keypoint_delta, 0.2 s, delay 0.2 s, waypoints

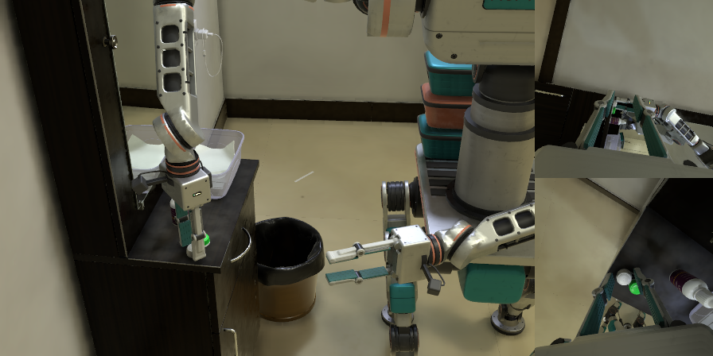R -177 837 1069, 0 100 0, -55 0 84, 44. L 110 840 990, -97 0 -24, 0 -100 0, 42. Camera 864, -2 54 84, 100 3 0

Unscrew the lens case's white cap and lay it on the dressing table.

R500501500485499520512499480 L500500500
